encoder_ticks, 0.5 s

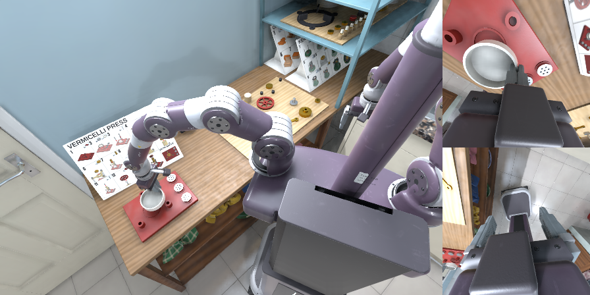R joints -24 22 20 112 0 26 24, 369 -49 244, 0 0 -100, 0 -100 0, 94. L joints 107 53 36 58 1 33 -8, -77 633 84, 1 0 -100, 98 18 1, 5. Torso joints 830. Base. Camera -340 94 948, 51 34 -79, 42 -90 -12
1775,2294,2280,3326,2050,2341,2319,94,3270,2655,2456,2703,2059,2427,1962,5,830,0,0,2048

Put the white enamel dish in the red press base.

1776,2293,2280,3327,2049,2340,2320,94,3295,2763,2404,2612,2052,2455,1985,0,830,0,0,2048
